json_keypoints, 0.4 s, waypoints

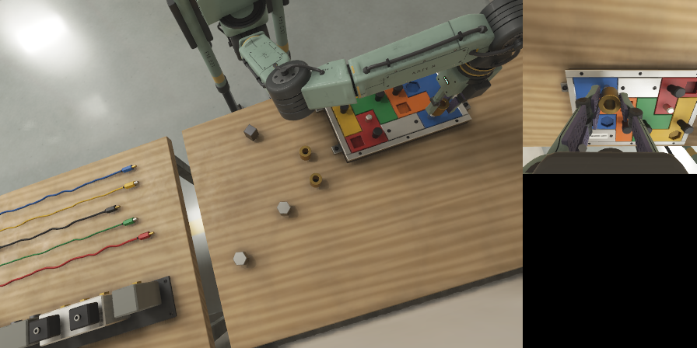R 671 328 103, 0 -1 -100, -11 -99 1, 31. Base. Camera 875 -111 769, -33 -3 -94, 38 91 -16
{"arm": {"points": [671.4, 328.6, 223.1, 673.9, 353.2, 102.9, 668.5, 302.6, 103.2]}, "base": [0.0, 0.0, 0.000]}

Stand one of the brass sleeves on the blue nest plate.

{"arm": {"points": [668.1, 336.1, 201.1, 669.1, 346.1, 81.0, 666.9, 325.3, 81.1]}, "base": [0.4, -0.3, 0.000]}
